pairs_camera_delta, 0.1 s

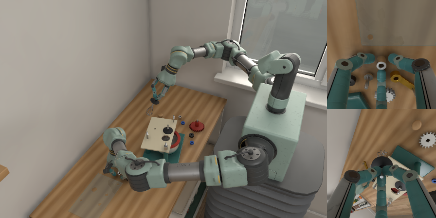R -32 -63 1526, -44 78 45, 87 50 -3, 3, tips 0 -9 146, 9 5 146, -8 5 146. L -203 298 1419, 0 76 65, -100 6 -7, 30, tips 0 23 147, 20 -11 146, -20 -11 146. Base. Camera 2039, 0 -77 -64

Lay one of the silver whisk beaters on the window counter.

R: position x=-15 y=-18 z=+71 rotation rx=+4.3 ry=-19.6 rz=+2.7 grip=-3 thumb thumb_x=+0 thumb_y=+8 thumb_z=-5 index index_x=-10 index_y=-6 index_z=-6 middle middle_x=+10 middle_y=-5 middle_z=-6 | L: position x=+0 y=-5 z=-4 grip=+2 thumb thumb_x=+0 thumb_y=+0 thumb_z=+0 index index_x=+1 index_y=-1 index_z=+0 middle middle_x=-1 middle_y=-1 middle_z=+0 | base forward=+0 left=+0 turn_left=+0.0
